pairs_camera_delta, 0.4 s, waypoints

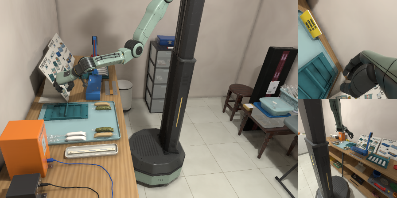R -512 -58 1343, -28 50 82, -95 -1 -32, 22, tips 20 36 149, 31 77 150, 8 77 150, -13 48 80. Base. Camera 836, 9 -86 -50

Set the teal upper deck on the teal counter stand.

position x=-10 y=+86 z=+49 grip=+1 thumb thumb_x=+0 thumb_y=+0 thumb_z=+0 index index_x=+0 index_y=+0 index_z=-1 middle middle_x=+0 middle_y=+0 middle_z=+0 ring ring_x=+0 ring_y=+0 ring_z=+0
